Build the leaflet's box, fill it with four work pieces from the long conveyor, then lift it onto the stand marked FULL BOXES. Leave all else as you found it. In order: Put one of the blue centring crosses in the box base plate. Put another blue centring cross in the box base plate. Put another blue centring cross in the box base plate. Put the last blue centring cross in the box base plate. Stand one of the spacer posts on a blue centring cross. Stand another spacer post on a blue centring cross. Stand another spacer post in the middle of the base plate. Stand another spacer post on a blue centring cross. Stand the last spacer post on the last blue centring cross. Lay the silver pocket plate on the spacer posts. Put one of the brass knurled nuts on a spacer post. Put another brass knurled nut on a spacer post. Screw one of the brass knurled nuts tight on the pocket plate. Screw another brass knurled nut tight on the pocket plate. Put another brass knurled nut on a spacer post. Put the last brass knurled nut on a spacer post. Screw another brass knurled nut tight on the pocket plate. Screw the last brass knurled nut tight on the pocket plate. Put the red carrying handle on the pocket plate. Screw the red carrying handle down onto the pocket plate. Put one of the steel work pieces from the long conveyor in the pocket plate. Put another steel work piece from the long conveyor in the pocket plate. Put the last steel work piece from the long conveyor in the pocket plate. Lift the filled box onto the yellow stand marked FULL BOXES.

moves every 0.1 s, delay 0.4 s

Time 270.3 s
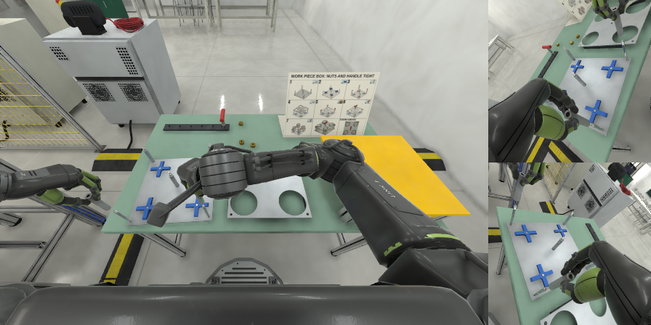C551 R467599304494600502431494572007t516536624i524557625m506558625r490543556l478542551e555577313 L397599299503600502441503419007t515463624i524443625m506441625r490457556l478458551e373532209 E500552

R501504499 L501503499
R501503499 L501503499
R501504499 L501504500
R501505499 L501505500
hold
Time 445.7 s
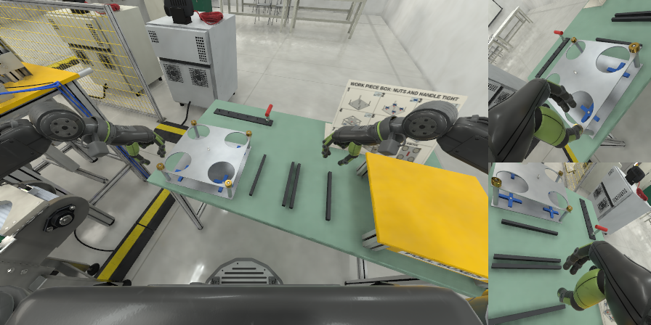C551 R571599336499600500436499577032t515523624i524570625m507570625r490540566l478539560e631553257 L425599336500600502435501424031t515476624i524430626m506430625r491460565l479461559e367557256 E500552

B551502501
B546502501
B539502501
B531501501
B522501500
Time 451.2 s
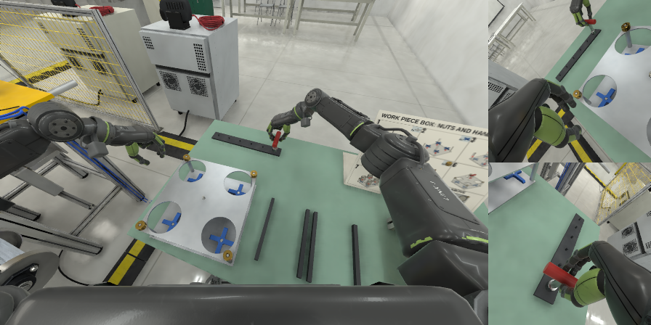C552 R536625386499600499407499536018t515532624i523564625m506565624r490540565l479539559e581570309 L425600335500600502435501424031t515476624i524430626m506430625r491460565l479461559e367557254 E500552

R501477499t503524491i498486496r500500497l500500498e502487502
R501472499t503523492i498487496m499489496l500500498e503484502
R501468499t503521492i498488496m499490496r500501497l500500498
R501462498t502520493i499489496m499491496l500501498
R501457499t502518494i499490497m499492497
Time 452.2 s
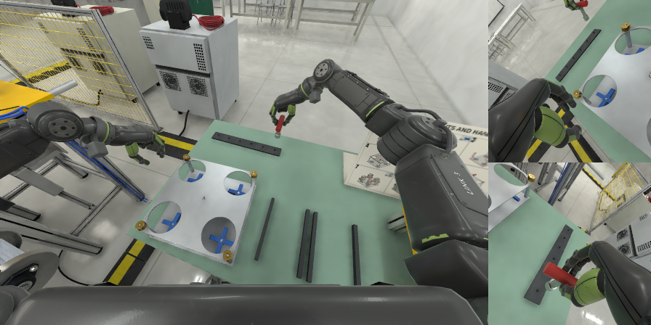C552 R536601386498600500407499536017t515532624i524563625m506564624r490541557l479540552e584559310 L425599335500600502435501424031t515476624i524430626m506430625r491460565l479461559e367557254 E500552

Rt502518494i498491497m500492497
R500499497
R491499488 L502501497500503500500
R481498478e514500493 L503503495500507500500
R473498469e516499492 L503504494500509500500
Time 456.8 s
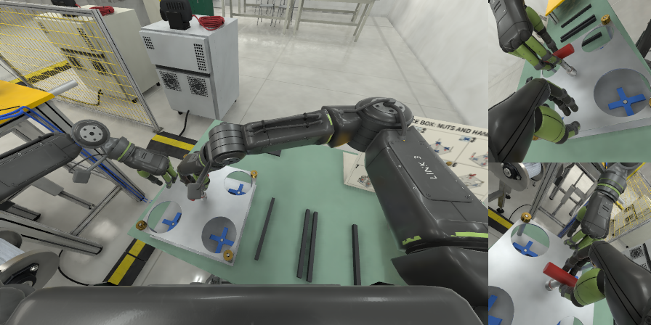C552 R465605313500600499407500537019t515530624i524564625m507564625r490543556l478542551e564553316 L433615321500600502400500502012t515467624i524441626m507441626r491460565l479461559e370564261 E500552

R501497498i500501500r500499504l500499504 L501500499
R502486498m500501500r500497504l500499503 L502504499499500501500
R503476498t500506500i500495500m500495500r500499506l501499505 L503510500
R509481493t500511500i500489500m500489500 L504511501499500500500
R515491488500499501500t500511500i500489500m500489500 L503510501498500500500
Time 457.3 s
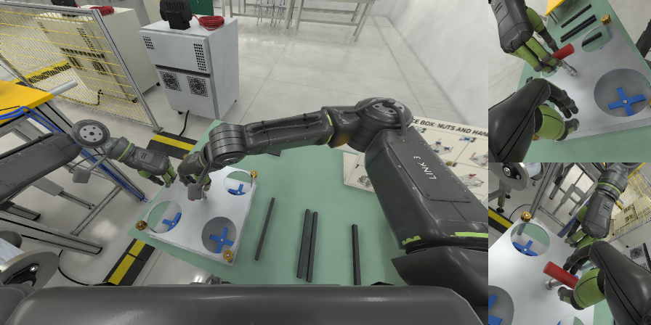C552 R465605313500600499407500537029t515525624i524569625m507569625r490542558l478540552e564553316 L433615321500600502400500502006t515464625i523443625m507443625r491460565l479461559e370564261 E500552

R518497486t500503500i500499500m500499500 L502507500
R517500486500499501500t501512496i499495498m499496498r500500498l500500499 L502504499
R513505489t500502499i500498500m500499500r500500499l500501500 L501503499
R508511493t501510496i499493498m500493498r500500498l500500499 L500503499
R504514496t502516494i498490497m500491497r500500497l500500497e503505500 L500504499
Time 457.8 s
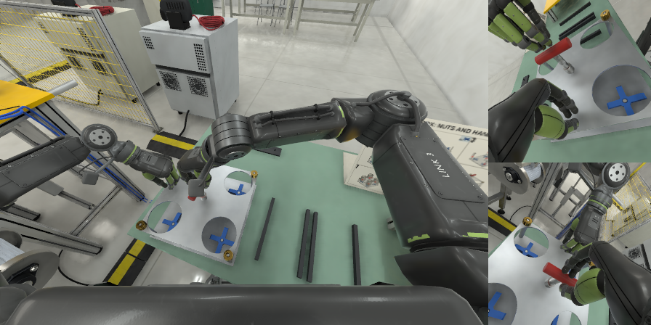C552 R470598309499600500407499536010t515535624i524559625m507559625r490540566l479539559e569549315 L434620322500600499400500502006t515463625i523443626m507443626r491460565l479461559e371566263 E500552

R499513497t499496502i500500501m500500501r500500501l500500501e498506500 L501504499e500501500
R487508491500501500500t500497502i500501501m500501501r500500501l500500501e483506504 Le500498501
R473502486500503500500t499491503i501503501m500504502r500500503l500500502
R465499493500504500500t500496502i501502501m500503502
R464499505500504500500m500504502 Lt500499499
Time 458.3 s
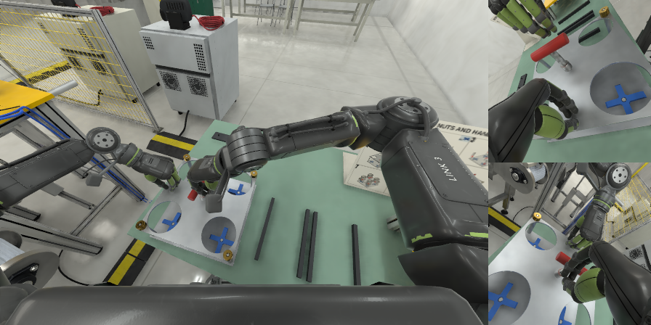C552 R474602306498600500406499535000t516545620i523554623m506554623r490540564l479539558e572551314 L434622322500600499400500502005t515463625i523443626m507443625r491460565l479461559e371567263 E500552

R470500519500503501500
R480500529500503501500m500502501
R494499534500504500500 Li501500500m500499500
R506499535500504500500e506498500 Lt499499500
R519499531501504501500e521496500
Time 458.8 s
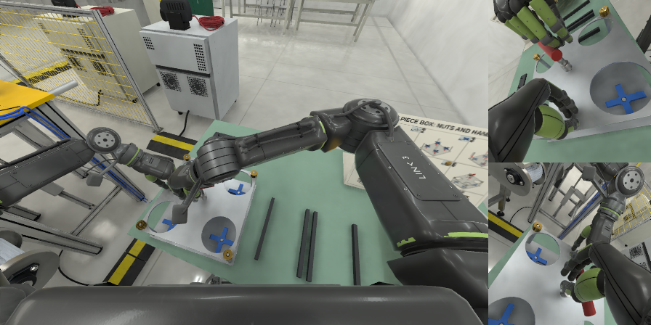C551 R460604304499600499408499540005t515537624i524557626m506556625r490540566l478539559e557554317 L434622322499600499400499502005t515463624i523443626m507444625r491460565l479461559e371566264 E500552

R530499522501504501500
R536499509500504500500t499499500m500499500 Li500499500
R538498497500503500500
R533499482500503500500t499498500
R525499471500504500500t499498500
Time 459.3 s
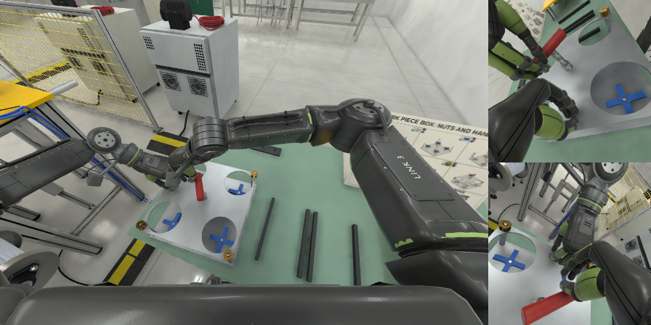C552 R458604321498600499411499546005t516538624i524557626m506558626r490540566l478539559e557553316 L434622322500600499400500502005t516463624i524444625m506443625r491460565l479461559e371566264 E500552

R512499465500504500500t499498500
R499499463500504500500 Lt499499500
R484499466500503499500t501500500i500499499
R474499474500503499500t501501500
R467500486499504500500e456499504
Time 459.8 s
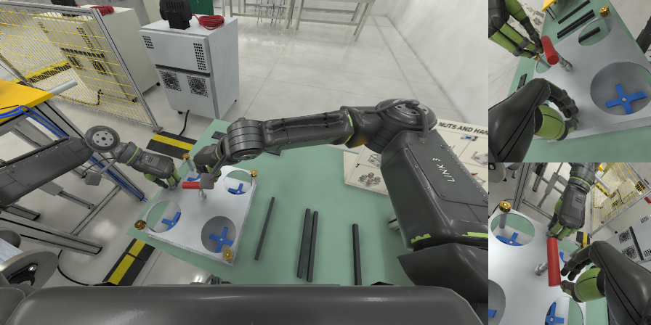C552 R475603317498600500415498552005t515537624i524557626m506557626r490540566l478539559e573553314 L434621322499600499400499502006t515463624i524443625m506443625r491460565l479461559e371566264 E500552

R464500499499504500500m500502500
R468500513500503500500
R475501524500503500500m500503500
R487499533500504500500
R499499536500504501500
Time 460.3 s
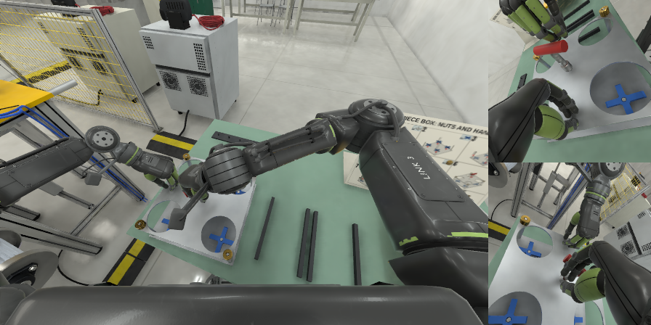C552 R466604302498600499419499558004t515537624i524557625m506555625r490540566l478539559e559554317 L434622322499600499400499502005t515463624i524443625m506443625r491460565l479461559e371566264 E500552

R514499534501504501500m501501501
R526499527501504500500e524498500 Lt499501500
R534499515500504500500t499500500m500499500e530497499
R537499503500503501500e534498497
R535499488500503500500e530499496 Lt499501501m500500501e500503500
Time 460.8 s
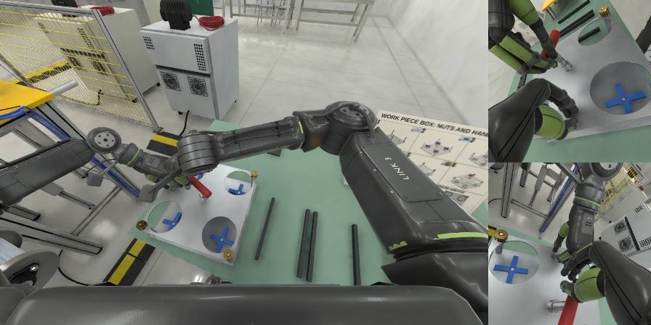C552 R455605316499600499423500563005t515537624i524557625m506558625r490540566l478539559e551555317 L434623322499600499400499502005t515462624i524443625m506443625r491460565l479461559e371566264 E500552

R529498477500504500500t499498501e523499497
R518500467500504500500e509500499
R507497466500503500500e495499500 Lt499500500
R502500477500502499500 Le500500499
R500499491 Lm500499500
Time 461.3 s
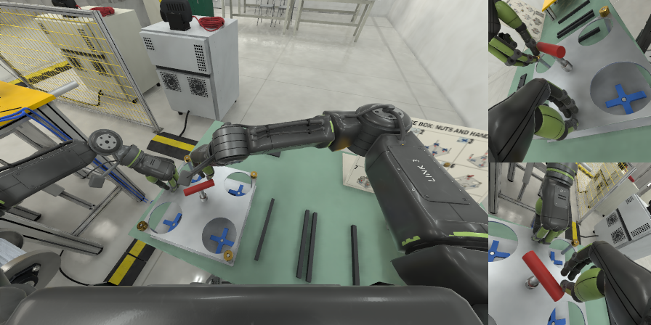C552 R473605320498600499428499569004t515538624i524557625m506557625r490540566l478539559e569555315 L434623322499600499400499502006t516464625i524443625m506444625r491460565l479461559e371566264 E500552

Rt500501499
Ri500500501
hold
Lt500501500
R495500493500501500500
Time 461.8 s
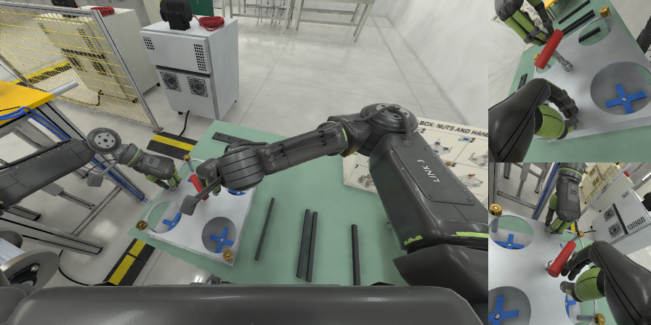C552 R476605309498600500431499572006t514536625i524557625m506557625r490540566l478539559e568555316 L434622322499600499400499502005t515463625i524443625m506444625r491460565l479461559e371566264 E500552

R485500481500502500500
R474499477500503500500i500501500e461500504
R465499485500504500500e455500502
R464499499500504500500e461498500
R467500513500503500500
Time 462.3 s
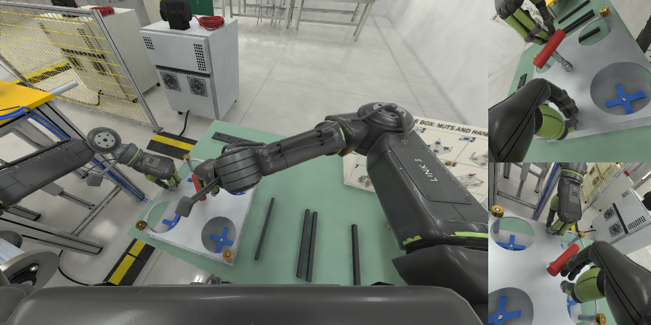C552 R474605307498600499431499573005t515537624i524556626m506557625r490540566l478539559e566555316 L434622322499600499400499502006t515464624i524443625m506444625r491460565l479461559e371566264 E500552

R476500525500503500500 Lm499499500
R487499533500504501500m500502501
R501499536500504501500m500502501
R514499534500504501500
R525499526501504500500 Lt501501500
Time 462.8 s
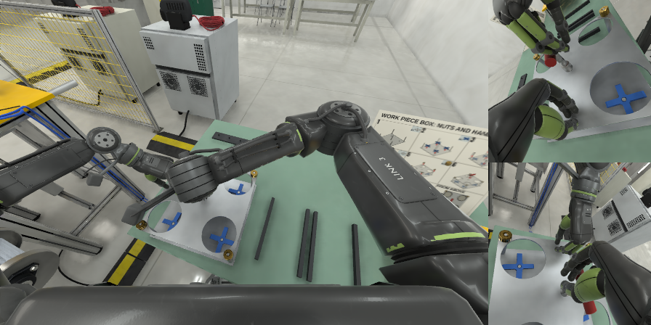C551 R457605306499600499436500577004t515537624i524557626m506556625r490540566l478539559e546555316 L434622322499600499400499502005t515463624i524443625m506443625r491460565l479461559e371566264 E500552

R534499515501503500500e532496501 Lm501500500
R537499502500503500500m500499500
R536499488500504500500t500499501
R528499476500504500500 Lt501495499i499502499m500502499r499499499l500500499
R518500467500504500500t500498501 Lt501493498i499503499m500503499r500500497l501500497
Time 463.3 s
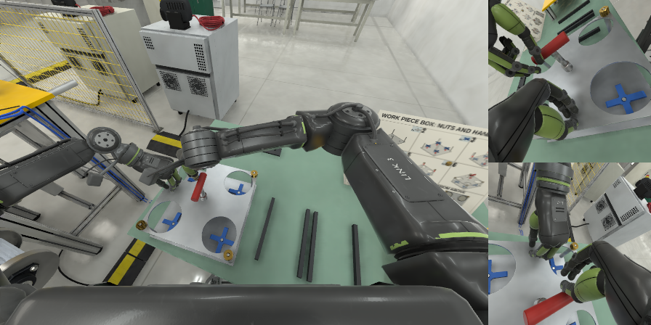C552 R464604323498600499442500582005t515538624i524557626m506558626r490540566l478539559e555555317 L434622322499600499400499502006t515463624i524443625m506443625r491460565l479461559e371566264 E500552

R504500463500504500500 Lr500500497
R491499464500503500500 Lr500500497l501499497
R479499470500503500500e460498501 Lt499505502i501497501m500498501r500500502l500500502
R469499479499504499500 Lt499507503i501496502m500497502r500500502l500500504
R465499493500504499500 Lt499508503i501495502m500496502
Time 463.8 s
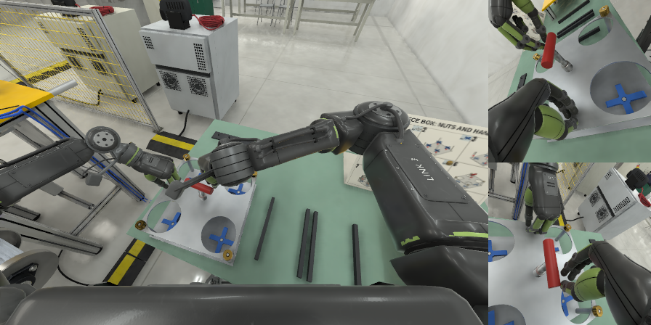C552 R476604313498600500448499586005t515537625i524557626m506557626r490540566l478539559e564555316 L434622322499600499400499502000t515460623i523446624m506445624r490460564l479461557e371566264 E500552

R465500507500503500500t500501500 Lt499508502r500500502
R471500520500503501500 Lt499508502i501496501m500497501
R481500530500504500500m500503501 Lt499508502
R494500535500504500500
R507500535500503501500e515496503 Lt499508501
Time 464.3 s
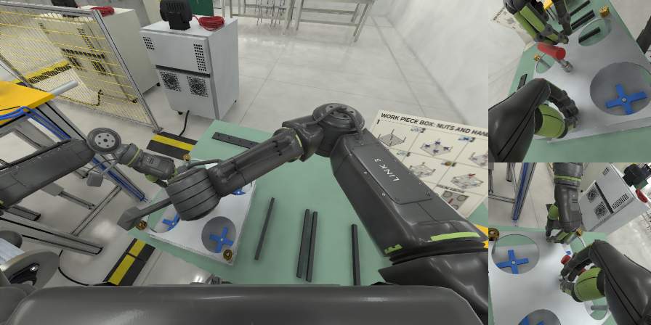C551 R462605303499600500454500589005t515536625i524557626m506555625r490540566l478539559e544556316 L434623322500600499400500502001t515460624i523444625m506444625r490460564l479461560e371566264 E500552

R521499530500503501500e525496504 Lt499508501
R531498522500504500500
R536499508500504500500
R537500495501504500500t499499500m500499500
R532499482501504500500
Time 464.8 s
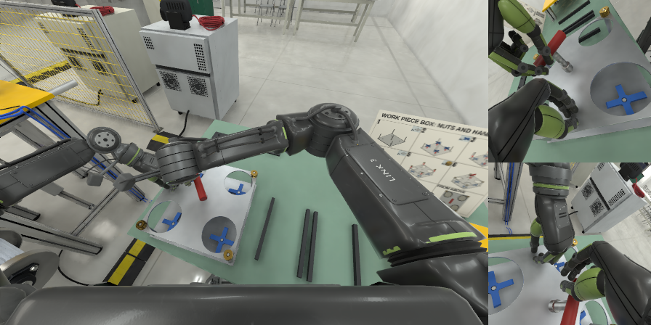C552 R457605320498600499460500592005t515537625i524557626m506557626r490540566l478539559e541555316 L434622322500600499400500502005t515462624i524443625m506443625r490460566l479460560e371566264 E500552

R523499471500504500500t499498500 Lm501499501
R511499464499503500500e495500500 Li500499501
R498499462499503500500e479501500 Lt499504502
R487499467500503500500t500498500e467501499 Lm500499501
R481500476500503499500 Lt499502501i500499500
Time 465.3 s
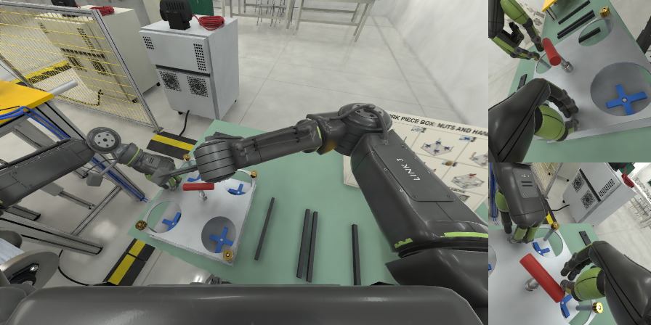C552 R475605317498600500468499595004t515538624i524557626m506557626r490540566l478539559e557556316 L434622322500600499400500502008t515465624i524443625m506443625r490460566l479460560e371566264 E500552

R480500486500503499500t501500500
R481499493t500501500 Lt499502500i500500499
R482499498500501500500t500501500 Li500501499
R484499502500501500500
R486499505500502501500 Lt499501500i500501500m499500500
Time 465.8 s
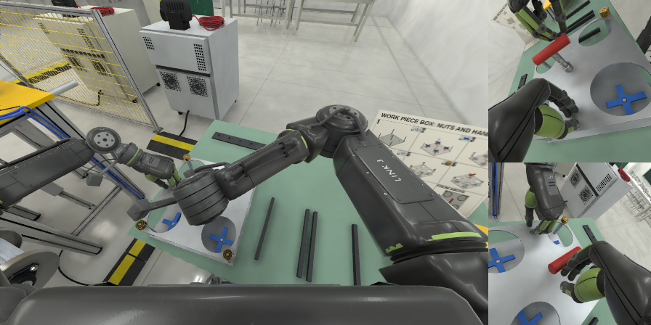C551 R470605303499600500473500596006t515536624i524557626m506557626r490540566l478539559e546557316 L434622322500600499400500502008t515465625i524442626m507442626r490460566l479460560e371566264 E500552

R487500507m501503500
R489500508 Lt499500500m500501500
R491501509500500500500m501509503 Lt500499500
R495501507m501511505
R498501504m501513506
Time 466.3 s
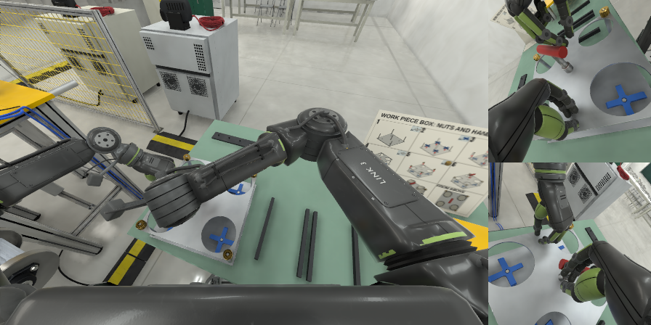C551 R461605303498600499476500597002t515537624i523555625m506551623r490540566l478539559e536557315 L434622322499600499400499502008t514465625i524443625m506443626r490460566l479460560e371566264 E500552

Rm501515506 Lt501499500
R500502503m502516506 Lm500500499
Rm502517506
R501502501m502518507
R501502497m502519507 Lt502499499m500499500
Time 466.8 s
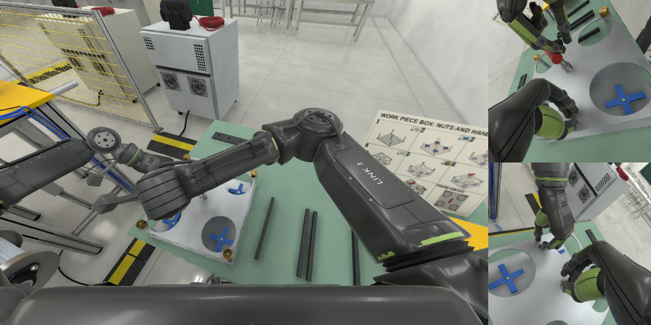C551 R458604306499600500476500597001t515536624i523556625m506550622r490540566l478539559e534557315 L434622322499600500400499502006t514464625i524443625m506444626r490460566l479460560e371566265 E500552

R502503494m502519507 Lt502498499
R503503492 Lm500500501
R502496493499500500500m501514504e498494500 L501498499t502498500
R501484496m501509502e499479501 L501491499
R508476501t500489500i500512500m500517499e508466502 L501482500t500499500
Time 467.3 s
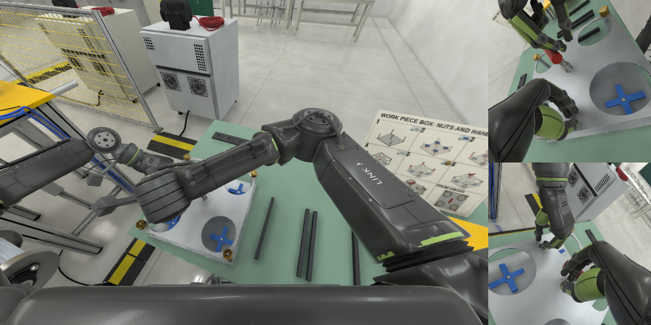C551 R458604304498600500476499597005t515536624i524557626m506556625r490540566l478539559e534557315 L434622322499600500400499502006t514464624i524443625m506443625r490460566l479460560e371566265 E500552

R522476505498499500500t500477500i500523500m499517496e523461504 L502475499t499500500
R536483509497499499500t500475500i500521500m499512496e537463504 L502474498501499501500t499501500
R546491512496499499500i500516499m499504497e550477504 L502474500500496501500
R550496514496499499500m500500499e555493502 L500475503500491502500t500513500i500488500m500488499
R551498515496499499500i500504500m500499500e559501499 L499478504500485504500t500524500i500476500m500481499
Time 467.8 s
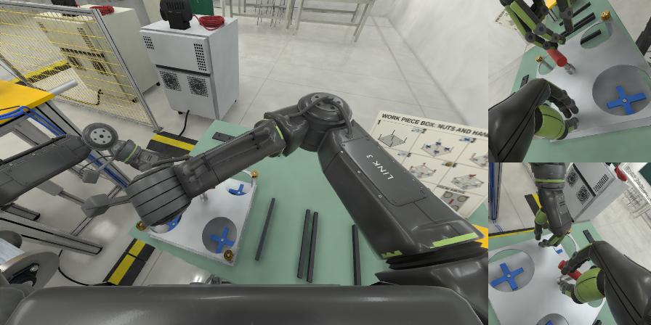C552 R462598302498600500476500597025t515531625i524563626m508578629r490540566l478539559e535550314 L434618322500600499400500502004t516462624i524443625m506443626r490460566l479460560e372566263 E500552

R550498515496499499500e558503494 L498482505499481505500t500525500m500476500
R551499514496499498500e558503489 L497485506499480504500i500484500m500483501
R551499514496499498500 L498488506499481504500m500491500
R550498514496499499500 L498489506499481505500
R551497515496499499500 L498490506498480505500
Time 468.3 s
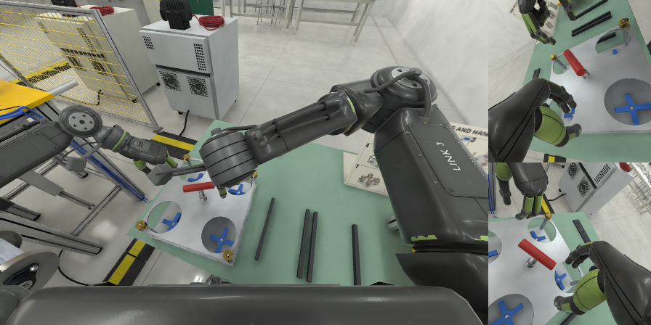C552 R486594309500600493475507596060t515510625i524584625m507585625r490540566l478539559e561539315 L433605323495600499401495485037t515479624i524427626m506429625r490460566l479460560e370561262 E500552

R551498515496499498500 L498491506498480504500
R551498515496500498500 L498492506498481504500
R550498514497500499500e541503466 L498492506498481504500
R550499514497499499500e536502465 L498492506497480504500
R551499514496499498500 L497492506497480504500
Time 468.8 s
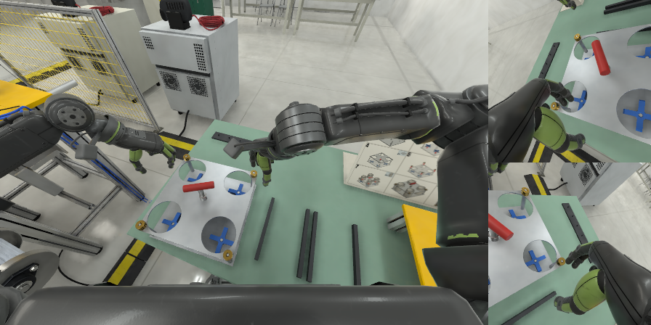C552 R513593318502599485473515595060t515509625i524584626m507584625r490540566l478539559e593542305 L431600327489599493414487450060t515491624i524416626m506416625r490460566l479460560e369559262 E500552

R551498515496499498500 L497492507497481504500
R550498515496499499500 L497492507497481503500
R550498514496499499500 L497492506496481503500
R549498513496499498500 L497492506496482502500
R544498512497499498500 L497493505497485502500
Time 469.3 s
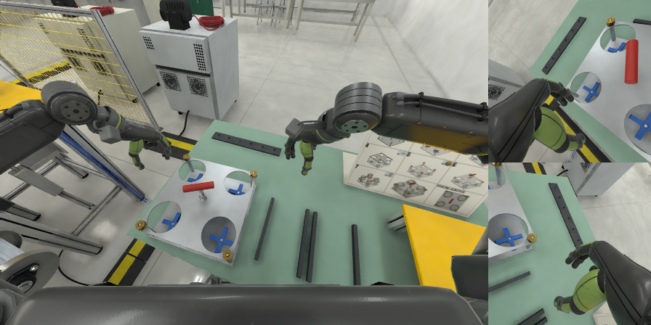C552 R540593326504598478472522594060t515509625i524584626m507584625r490540566l478539559e615544287 L429596330487598483439479424060t515491624i524416626m506416625r490460566l479460560e370558266 E500552

R535498510498499499500 L497495503498488502500
R524498507 L498496502498492501500
R511499502
L500499499500499500500
hold
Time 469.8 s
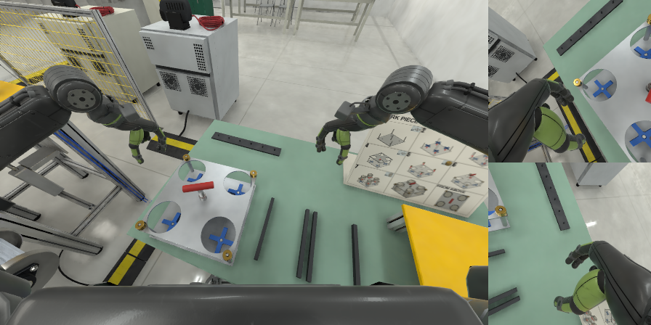C552 R565592333506596472471528591060t515509625i524584626m507584625r490540566l478539559e624547273 L427592334490596473467471410060t515491624i524416626m506416625r490460566l479460560e372557271 E500552

hold
hold
hold
R499499499
hold
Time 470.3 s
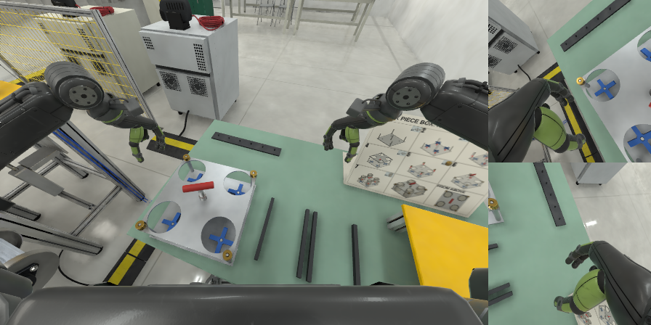C552 R570592334507596472471529591060t515509625i524584626m507584625r490540566l478539559e625548271 L427591334491595471472470409060t515491624i524416626m506416625r490460566l479460560e373557273 E500552

R499499499
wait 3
B500503503
B500509509
B499515515
B498521521
B498527528
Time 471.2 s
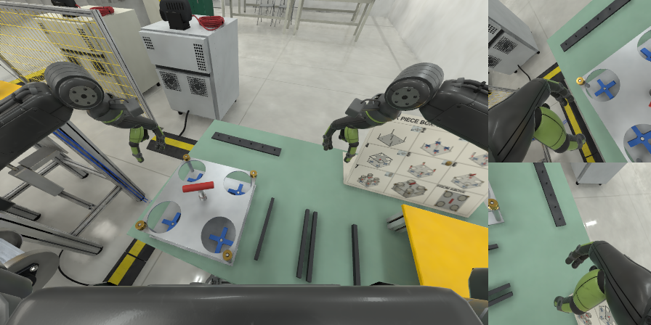C552 R569592335507596472471529591060t515509625i524584626m507584625r490540566l478539559e625548271 L427592334491595471472470409060t515491624i524416626m506416625r490460566l479460560e373557273 E500552

B498533534
B497538539
B497543544
B496548549
B496552553
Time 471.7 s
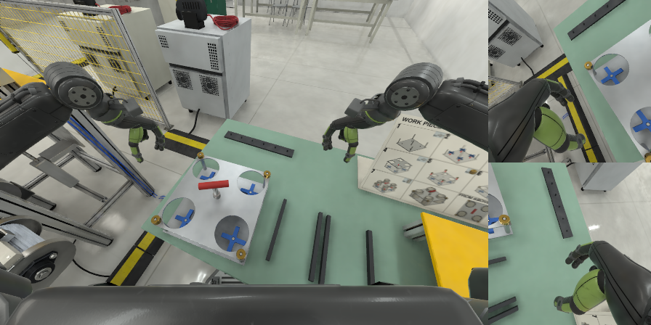C552 R569592334507596472471529591060t515509625i524584626m507584625r490540566l478539559e624548271 L427591334491595471472470409060t515491624i524416626m506416625r490460566l479460560e372557272 E500552

B495557557
B494559560
B494562564
B494565566
B493566567
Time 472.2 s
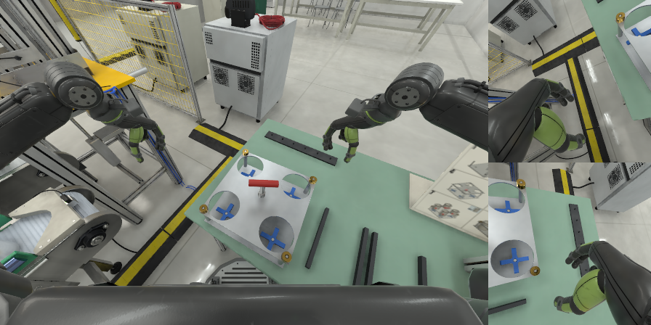C552 R569592334507596472471529591060t515509625i524584626m507584625r490540566l478539559e624548271 L427591334491595471472470409060t515491624i524416626m506416625r490460566l479460560e372557272 E500552

B493567569
B493568570
B493568569
R500499499500500500500 B493567569
B493566568
